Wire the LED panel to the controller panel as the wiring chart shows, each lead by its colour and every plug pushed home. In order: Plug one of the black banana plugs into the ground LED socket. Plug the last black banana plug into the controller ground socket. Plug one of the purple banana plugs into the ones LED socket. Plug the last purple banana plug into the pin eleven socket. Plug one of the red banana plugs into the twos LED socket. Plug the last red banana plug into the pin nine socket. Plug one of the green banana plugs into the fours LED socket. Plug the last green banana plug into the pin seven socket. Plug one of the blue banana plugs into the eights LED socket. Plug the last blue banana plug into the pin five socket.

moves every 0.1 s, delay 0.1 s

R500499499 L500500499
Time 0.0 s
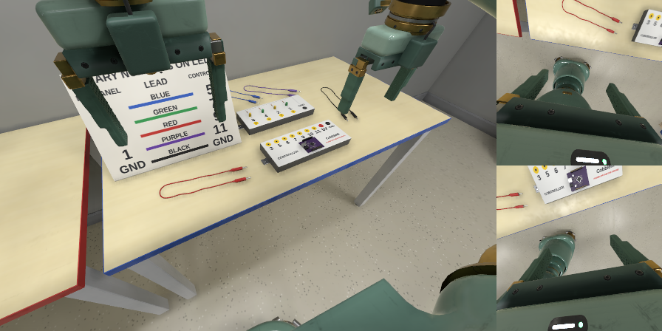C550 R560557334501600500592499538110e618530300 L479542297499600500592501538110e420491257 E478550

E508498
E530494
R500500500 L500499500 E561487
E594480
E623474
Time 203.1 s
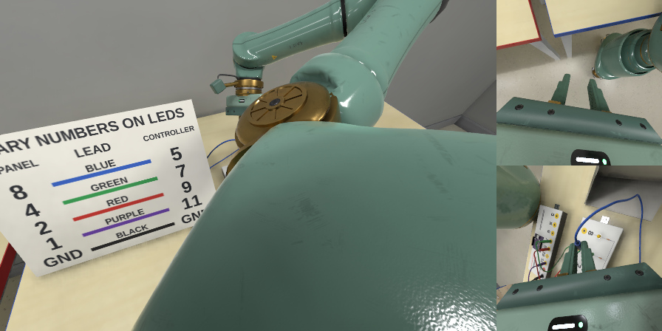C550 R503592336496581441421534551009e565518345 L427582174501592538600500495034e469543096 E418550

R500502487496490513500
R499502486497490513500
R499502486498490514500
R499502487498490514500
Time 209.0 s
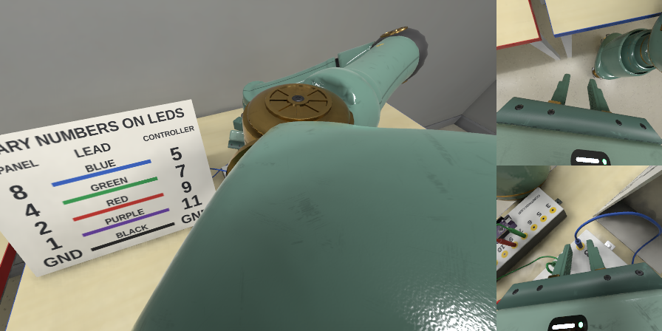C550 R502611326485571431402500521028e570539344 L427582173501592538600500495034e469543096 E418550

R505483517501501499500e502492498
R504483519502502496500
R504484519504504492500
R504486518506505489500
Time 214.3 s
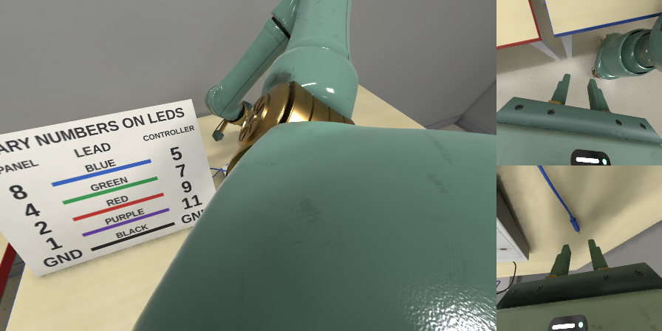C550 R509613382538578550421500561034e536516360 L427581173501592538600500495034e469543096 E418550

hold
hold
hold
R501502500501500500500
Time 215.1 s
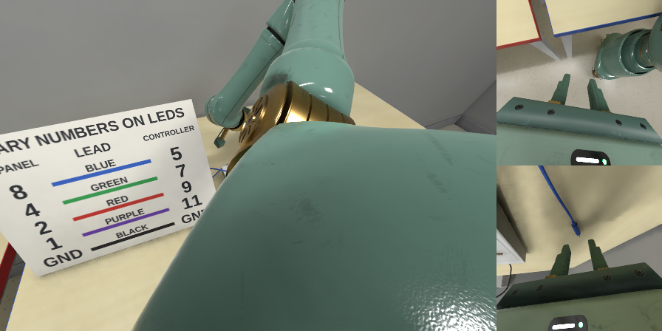C550 R509615382538574555418500557034e534519362 L427581173501592538600500495034e469543096 E418550

R499512499504498498500
R500513500
R500512499
R500509499
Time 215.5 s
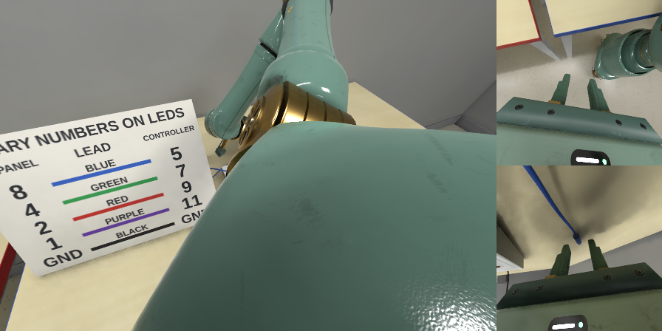C550 R509621382539570560417499555034e530525364 L427581173501592538600500495034e470543096 E418550

R500506499
hold
hold
R501500500
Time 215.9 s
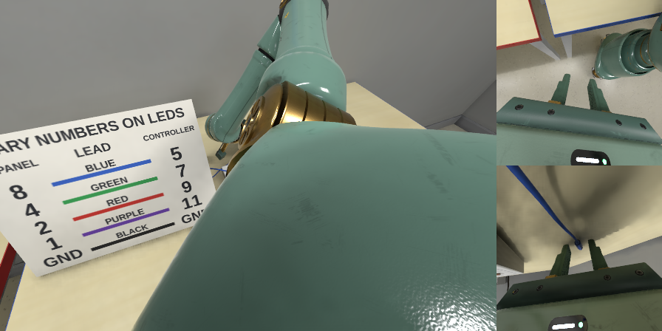C550 R509623382539570560416499555034e529528365 L427581173501592538600500495034e469543096 E418550

R501500500500500500466
hold
hold
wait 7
R501495501498501501500
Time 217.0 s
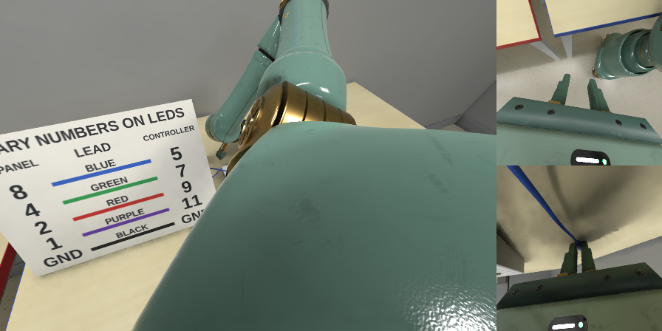C550 R509623382539570560416499555009e529528365 L427581174501592538600500495034e469543096 E418550

R502490502497502502500
R503485503495503504500
R504481504493504506500e518475490
R503477504492507506500
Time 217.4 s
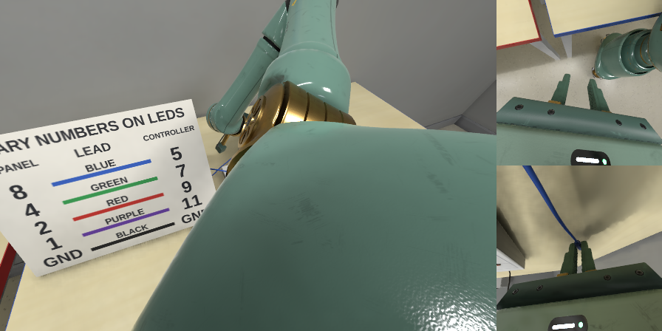C550 R510618382538575554418499558009e531522363 L427581173501592538600500495034e470543096 E418550

R501476503493509506500
R500476501494511505500
R499477500496513505500
R500477500497515504500
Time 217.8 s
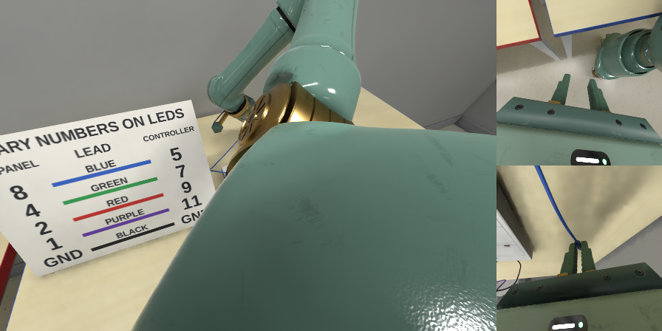C550 R510609383538583542427499569009e538513358 L427582174501592538600500495034e469543096 E418550

R500478500497515504500
R499478500496514504500e507491492
R498478500496514504500
R497479501497514504500
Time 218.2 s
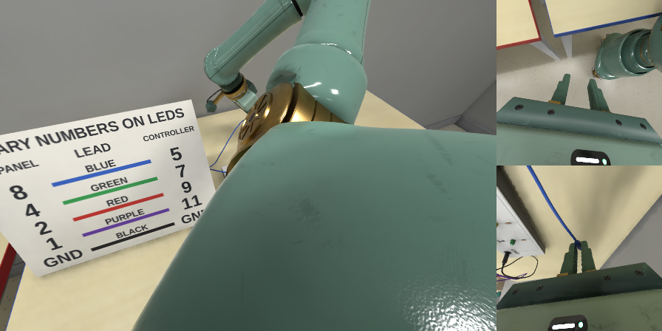C550 R509599383540587529443498582009e541507355 L427582174501592538600500495034e469543096 E418550

R497480502497515504500
R497481501498514504500
R497482501498514505500
R496482501499514505500
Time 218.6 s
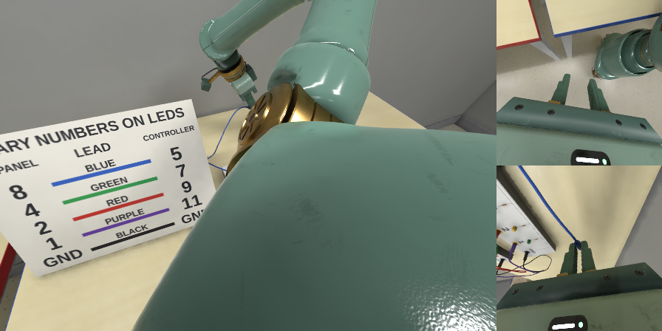C550 R508591383539590518462499592009e542503352 L427581173501592538600500495034e470543096 E418550

R494482501499514505500e502495496
R493482501500514505500
R492483500500514506500
R491484501500514506500
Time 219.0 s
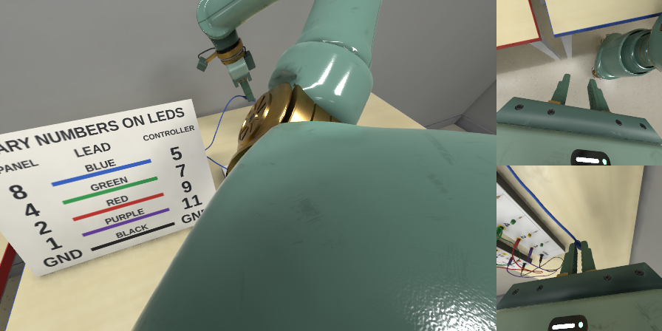C550 R505583383535593509482497598009e543500350 L427581173501592538600500495034e470543096 E418550

R489484501499514506500
R488484501499514506500
R488484501500514505500
R487484501500514506500
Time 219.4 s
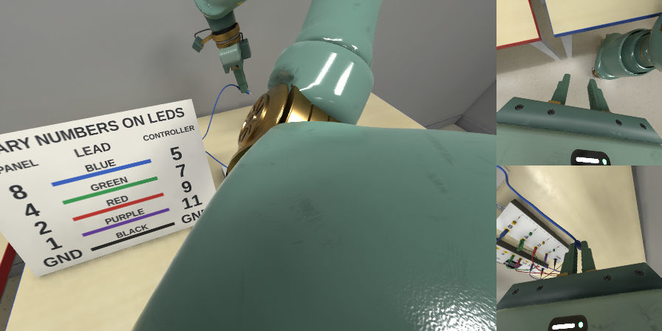C550 R500577383528596502503497600009e542497349 L427581173501592538600500495034e470543096 E418550

R487486502500514506500
R487488502500513505500
R488490501500511504500
R491492501500508504500
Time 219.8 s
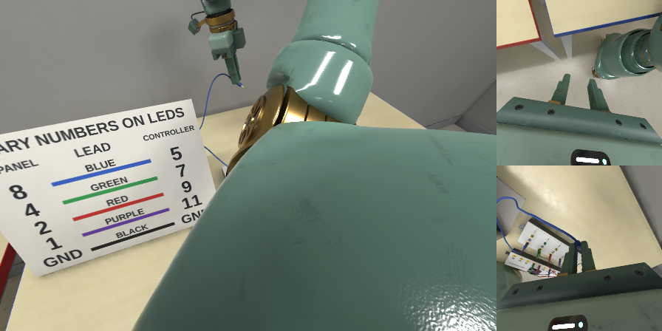C550 R494571384521598497522498597009e539495348 L427581173501592538600500495034e469543096 E418550

R494494501500505503500
R497497500499503502500
hold
R501500500500500500500
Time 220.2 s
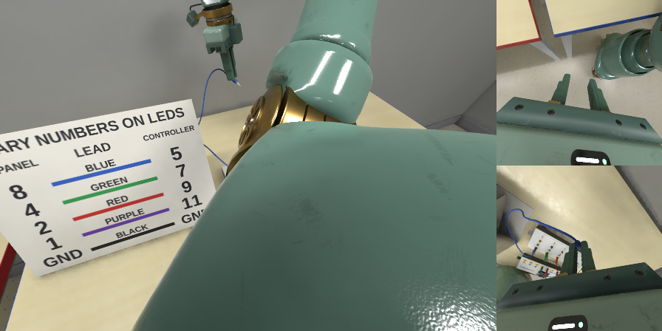C550 R491569384517598495529500596009e538494348 L427581173501592538600500495034e470543096 E418550

hold
hold
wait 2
B499503499
B496509496
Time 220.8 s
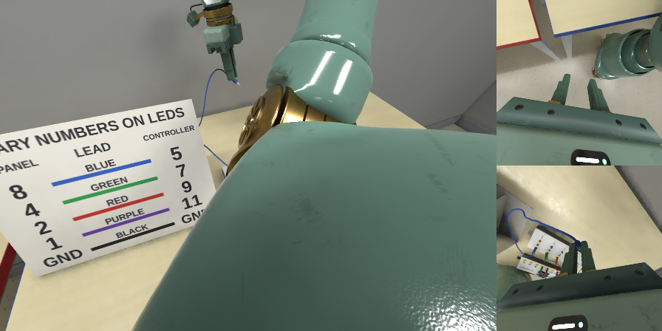C550 R491569384517598495529500596009e539494348 L427581173501592538600500495034e470543096 E418550

B493515492
B490521489
B488526486
B485532483
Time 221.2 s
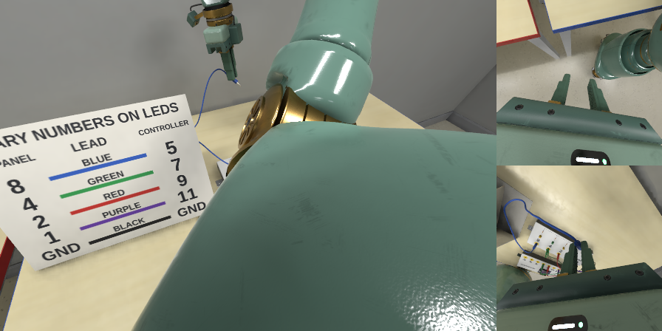C550 R491569384517598495529500596009e538494349 L427581173501592538600500495034e470543097 E418550

B483537481
B481541479
B480545477
B479548475
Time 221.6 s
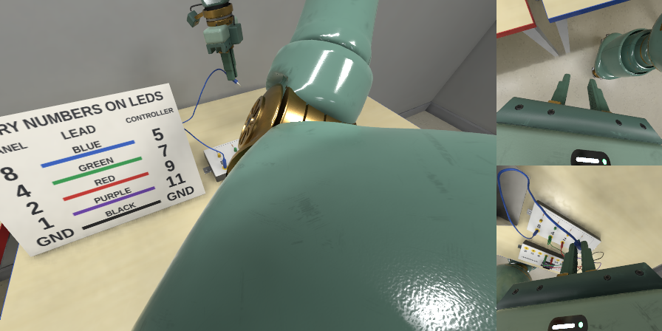C550 R491569384517598495529500596009e537494350 L427581173501592538600500495034e470543098 E418550

B477550474
B476551473
B477552473
B477552473
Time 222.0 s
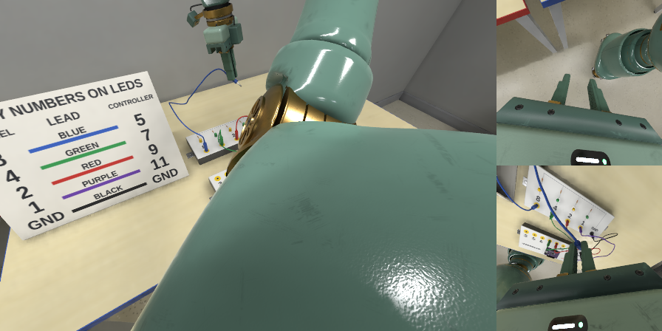C550 R491569384517598495529500596009e536494351 L427581173501592538600501495034e470543098 E418550

B477550474
B478548475
B479546477
B481542478
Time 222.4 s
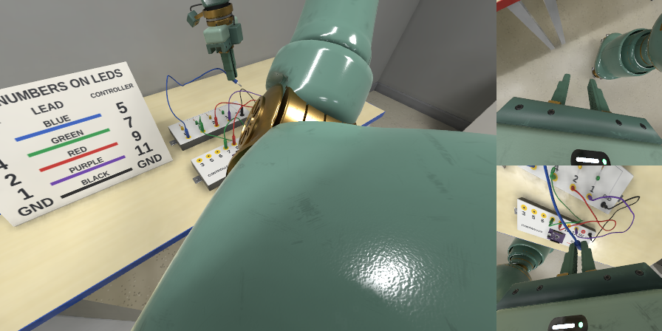C550 R491569384517598495529500596009e536494350 L427581173501592538600501495034e470543098 E418550

B483538480
B485534483
B487528486
B489522488
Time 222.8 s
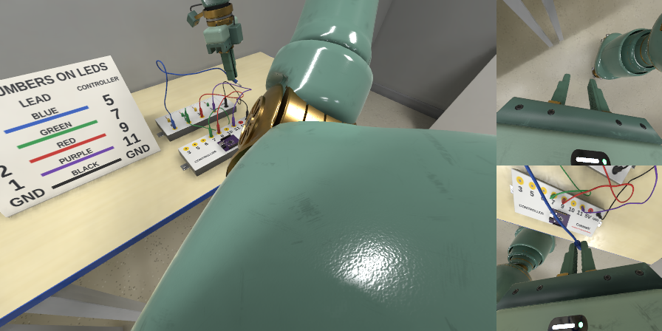C550 R491569384517598495529499596009e537494350 L427581174501592538600500495034e470543098 E418550

B492516491
B495510495
hold
hold
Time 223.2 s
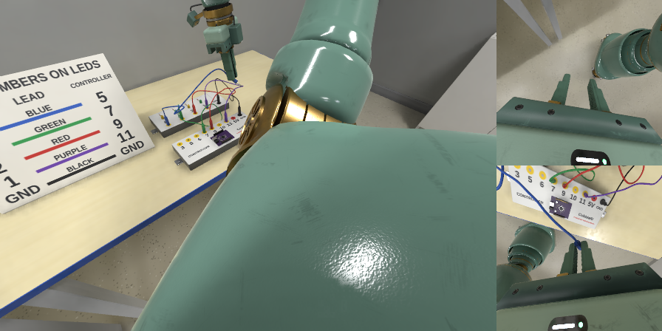C550 R491569384517598496529499596009e538494348 L427581174501592538600500495034e469543097 E418550

hold
hold
hold
hold
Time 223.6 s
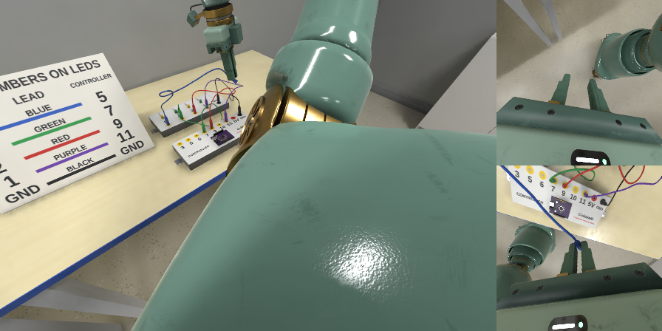C550 R491569384517598495529500596009e539494348 L427581173501592538600500495034e470543096 E418550

hold
hold
hold
hold
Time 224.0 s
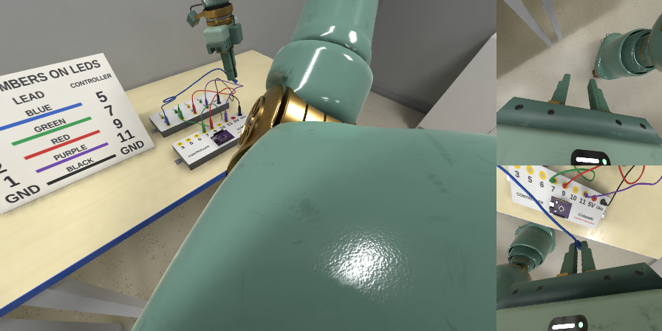C550 R491569384517598495529500596009e539494348 L427581173501592538600500495034e470543096 E418550

hold
hold
hold
hold
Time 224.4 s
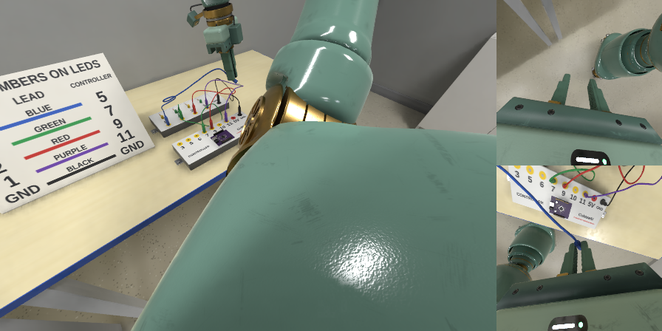C550 R491569384517598495529500596009e539494348 L427581173501592538600500495034e470543096 E418550

hold
R496500498501501501500
R492500496502502503500
R486500494503504505500
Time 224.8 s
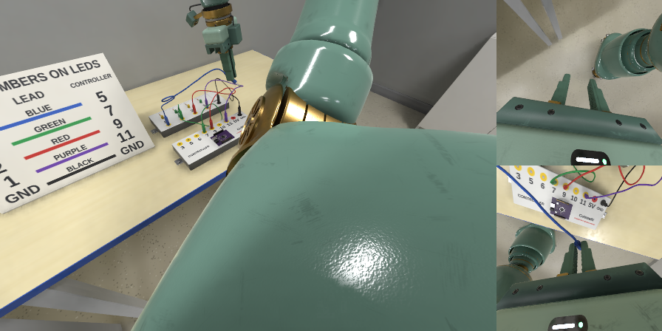C550 R490569383516599496530499596009e538494348 L427581173501592538600500495034e469543096 E418550

R482501493503506506500
R478502491504507508500
R475503491505507509500
R474504492505508509500
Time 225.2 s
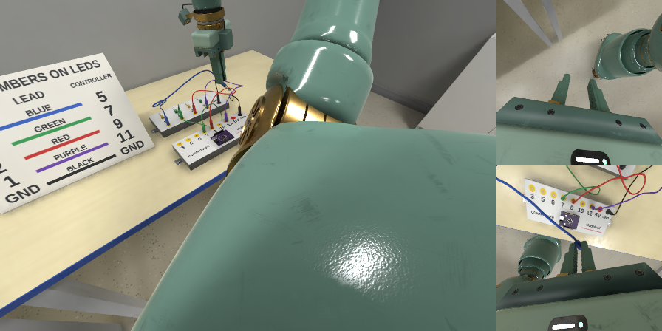C550 R482570380507600501538497592009e539493347 L427581173501592538600500495034e470543096 E418550

R475505493505508509500
R476506493505508510500
R478506493505508510500
R479506493505507509500
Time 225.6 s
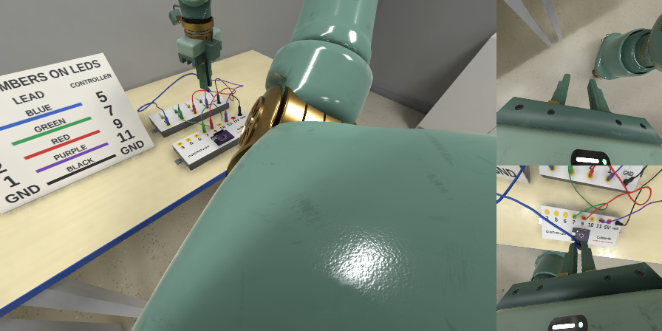C550 R471573377494600508549496587009e538493348 L427581173501592538600500495034e470543096 E418550

R481507494505507509500
R483508495505508509500
R485509496506508509500
R486509496506508509500
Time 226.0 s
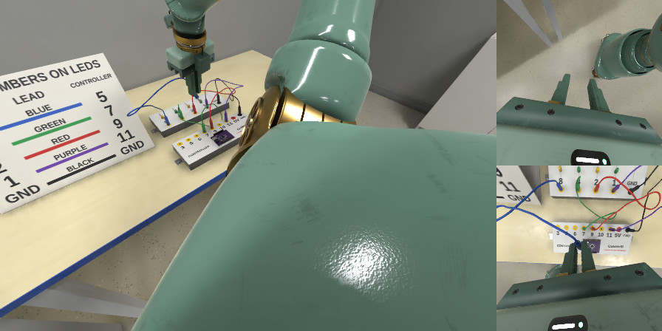C550 R463576375483597517559496581009e536493348 L427581173501592538600500495034e469543096 E418550

R486508495505508510500
R488508495505507510500
R490509496506506509500
R491511496507503509500e495500502
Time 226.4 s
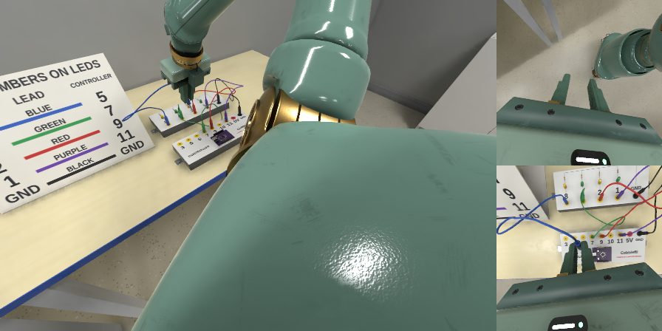C550 R457580373473592527568499574009e534490347 L427581173501592538600500495034e469543096 E418550

R492513496508499509500
R493515497508498510500
R493517498509498510500
R493518498509497510500
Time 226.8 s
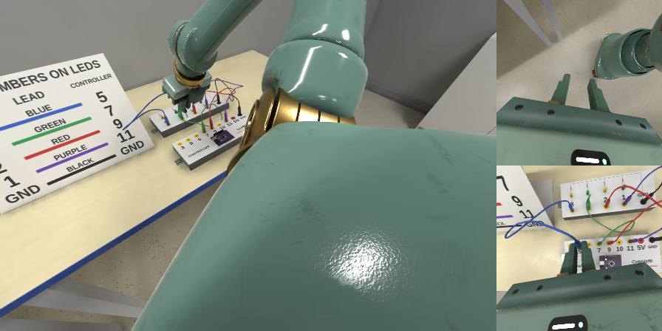C550 R454587372461585536568500573009e533493349 L427581173501592538600500495034e469543096 E418550

R493519499509497510500
R495519499508498509500
R496520499507498508500
R498520500505499505500
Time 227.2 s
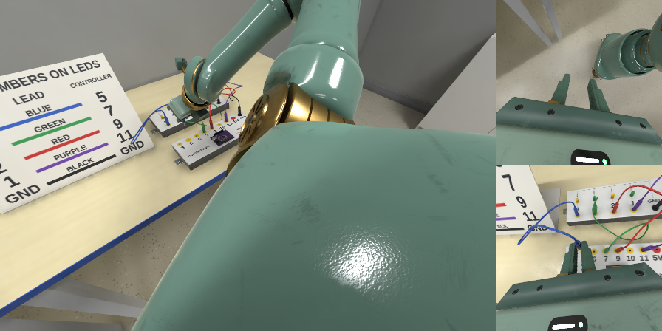C550 R451595371449574544565500576009e537508357 L427581173501592538600500495034e469543096 E418550

R500521500
R501520500
R500518500
R500513500
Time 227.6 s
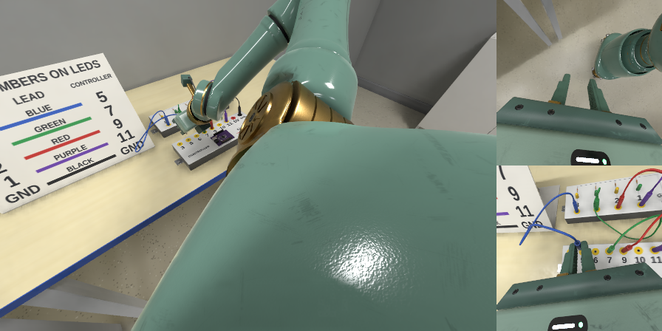C550 R451604371446571546565500576009e536517361 L427581173501592538600500495034e470543096 E418550

R501509500
R501504500
hold
hold
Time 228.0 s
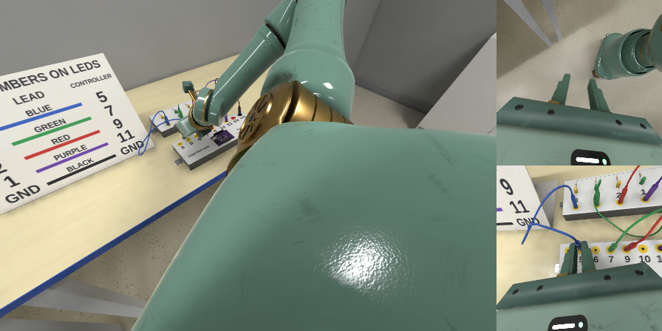C550 R451607371446571546565500576009e535520362 L427581173501592538600500495034e470543096 E418550

hold
hold
hold
hold
R501499500
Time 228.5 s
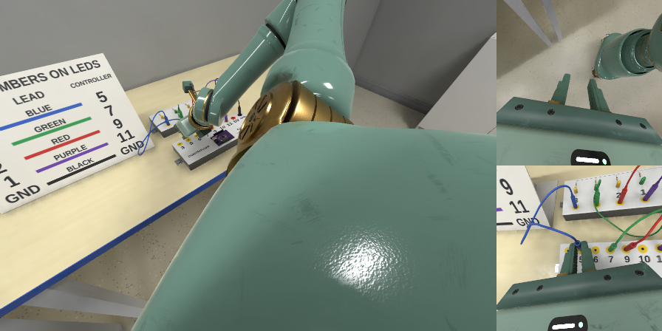C550 R451607372447571546565500576009e535520362 L427581173501592538600500495034e470543096 E418550

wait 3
R499501500
R499502499
R500504499
R501504499
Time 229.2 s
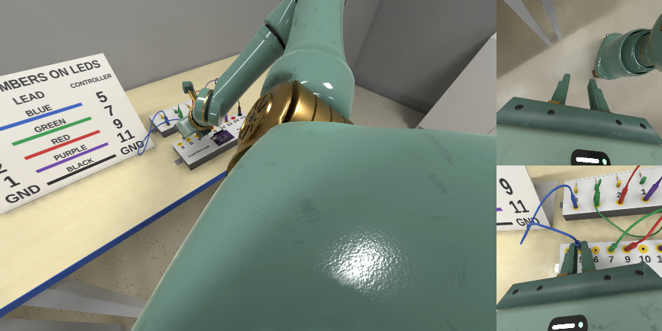C550 R451607371446571546565500576009e534521362 L427581173501592538600500495034e470543096 E418550

R500504500
R500503500
R500503500
hold
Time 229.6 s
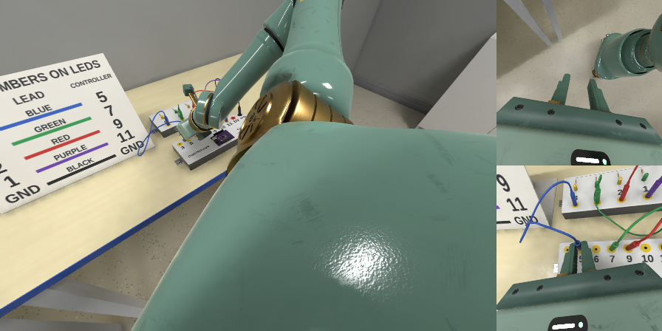C550 R451609371446571546565500576009e534522363 L427581173501592538600500495034e470543096 E418550

hold
R501500500
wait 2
R500500500
R500502500
R501504500
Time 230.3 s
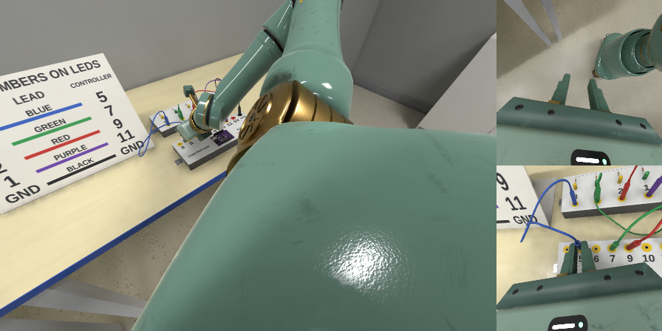C550 R451610371446571546565500576009e533522363 L427581173501592538600500495034e470543096 E418550

R501505500
R501506500
R500507500
R501506500
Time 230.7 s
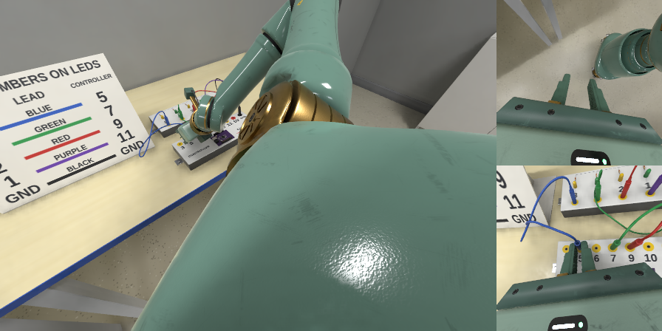C550 R451611371446571546565500576009e533524363 L427581174501592538600500495034e470543096 E418550

R501506500
R501507500
R501507500
R501506500
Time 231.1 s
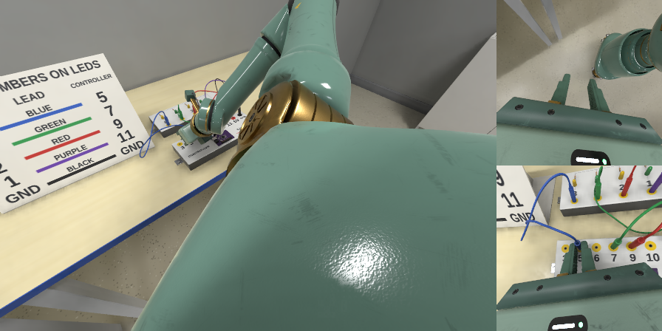C550 R450613371446570546565500576009e532525364 L427581174501592538600500495034e469543096 E418550

hold
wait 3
R501504500
R501503500
R501501500
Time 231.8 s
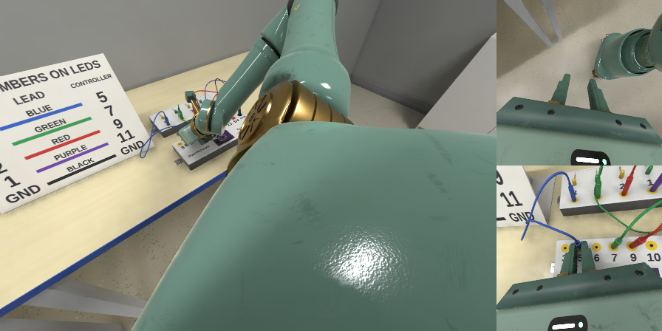C550 R450613371446570546565500576009e532525364 L427581174501592538600500495034e469543096 E418550

R501500500
R501499500
R501498500
hold
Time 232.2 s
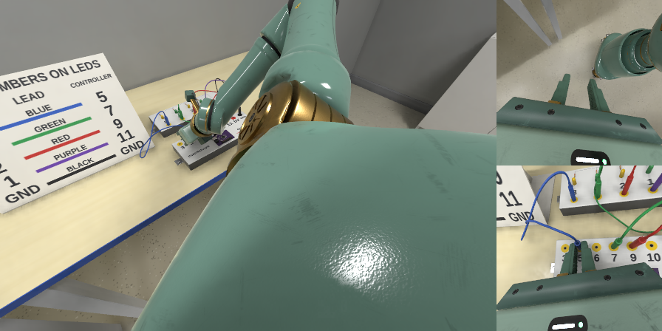C550 R451613371446571546565500576009e532525363 L427581173501592538600500495034e470543096 E418550

hold
R501498500500500500521
hold
hold
hold
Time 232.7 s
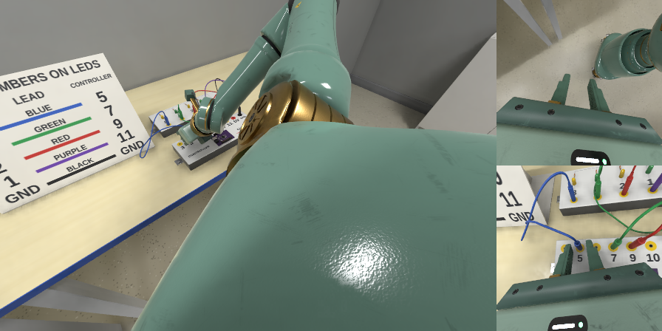C550 R451613371446571545565500576030e532524363 L427581173501592538600500495034e470543096 E418550

R502498499
R504495497
R506491495
R507487492
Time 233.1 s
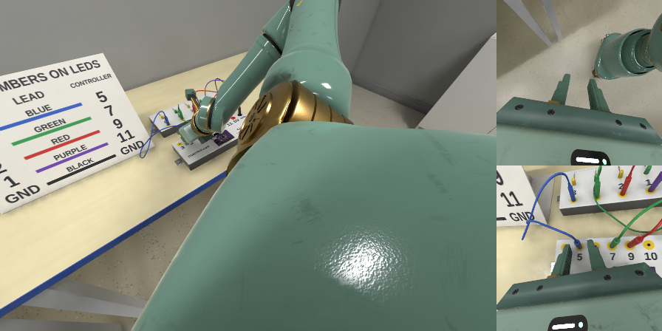C550 R452612371447571546565500576030e533523363 L427581173501592538600500495034e470543096 E418550

R508482493500500499500
R508479494498499498500
R509477496496499496500
R509476499495499493500
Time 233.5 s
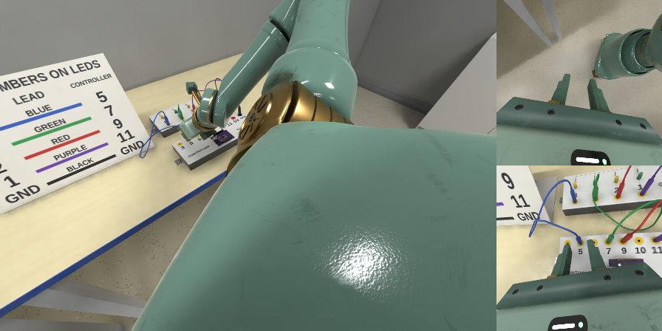C550 R455605368447572545564500577030e537517360 L427581173501592538600500495034e470543096 E418550

R508475500494499492520
R507475500494499492500
R508475500493498492500
R509475500493498492500
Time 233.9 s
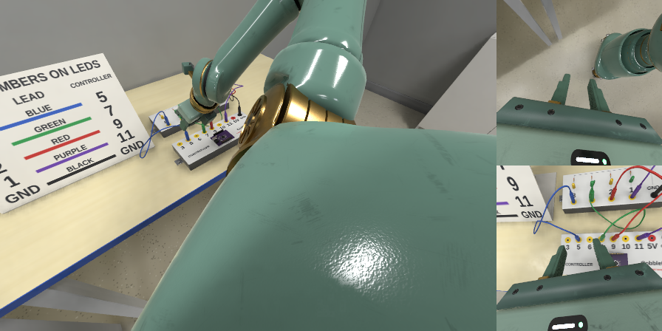C550 R458595368455581538563499577050e537501353 L427581173501592538600500495034e469543096 E418550

R510475499494498493500e481454466
R511477499494499493500e479459464
R512478501495499494500e487469469
R513479501496499494500e509487482
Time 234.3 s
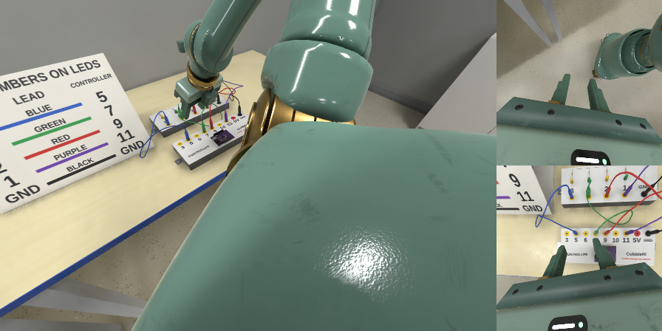C550 R463585367463588529561499579050e530482339 L427581174501592538600500495034e469543096 E418550

R516480500496498494500
R518481498494498494500e541515500
R520480498494498493500e539517500
R522481497494498493500e533516499
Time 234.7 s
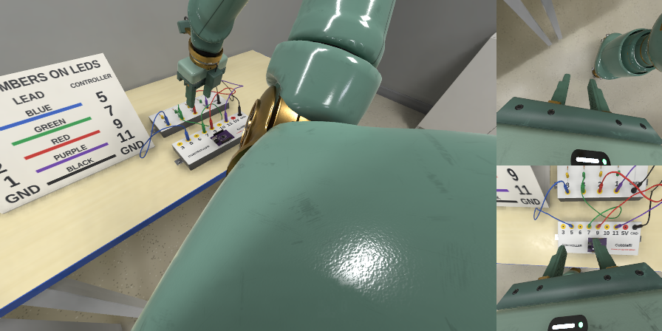C550 R468576367470592523560499580050e539480334 L427581173501592538600500495034e469543096 E418550

R524482498495498493500e528513497
R526483499495499493500e524512496
R525484499495499493500e520512496
R522486498496499493500e517511498
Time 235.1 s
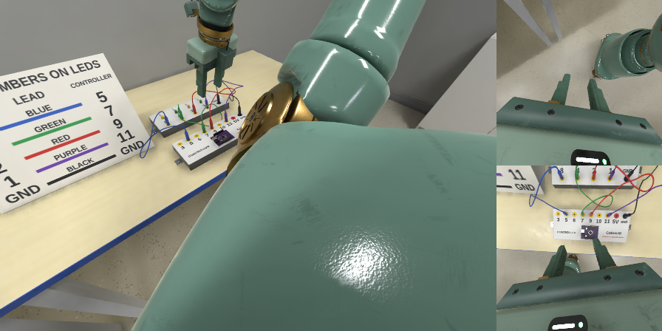C550 R478568367478596516558500582050e552486333 L427581173501592538600500495034e469543096 E418550

R518489499497499494500e513510499
R514493500497499496500
R509496500498499497500e504505501
hold
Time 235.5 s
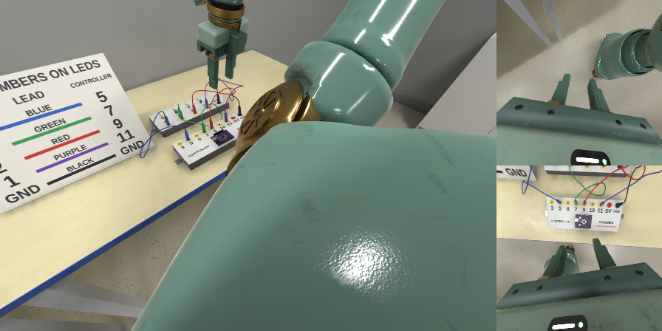C550 R485562366485598511556500583050e558490331 L427581173501592538600500495034e469543096 E418550

hold
hold
hold
R501500500500500500540 L500500500500500500540
R501500500500500500540 L500500500500500500540
